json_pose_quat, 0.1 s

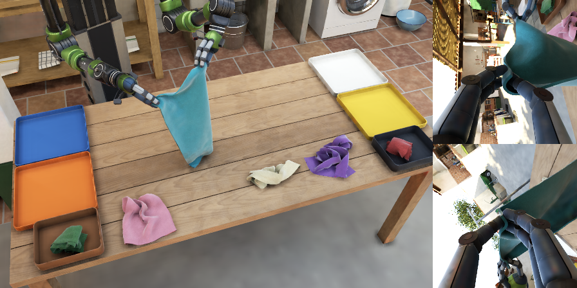R 638 -117 427, 84 41 -35, -49 31 -82, 0, tips 0 -7 147, 12 6 148, -12 5 148. L 654 76 510, 46 -86 -24, -9 22 -97, 0, tips 0 8 147, 12 -4 148, -12 -6 148. Base. Camera 1622 -606 1393, -53 41 -74, 62 79 0
{"right": {"position": [0.638, -0.117, 0.427], "rotation": [0.545, -0.564, 0.597, -0.170], "gripper": 0.000, "thumb": [0.000, -0.007, 0.147], "index": [0.012, 0.006, 0.148], "middle": [-0.012, 0.005, 0.148]}, "left": {"position": [0.654, 0.076, 0.510], "rotation": [0.158, -0.183, 0.766, -0.596], "gripper": 0.000, "thumb": [0.000, 0.008, 0.147], "index": [0.012, -0.004, 0.148], "middle": [-0.012, -0.006, 0.148]}, "base": [0.000, 0.000, 0.000]}

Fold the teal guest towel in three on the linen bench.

{"right": {"position": [0.662, -0.117, 0.459], "rotation": [0.492, -0.559, 0.631, -0.217], "thumb": [0.000, 0.006, 0.141], "index": [0.012, -0.003, 0.144], "middle": [-0.012, -0.004, 0.144]}, "left": {"position": [0.672, 0.093, 0.509], "rotation": [0.170, -0.274, 0.736, -0.595], "thumb": [0.000, -0.003, 0.141], "index": [0.012, 0.005, 0.144], "middle": [-0.012, 0.003, 0.144]}}
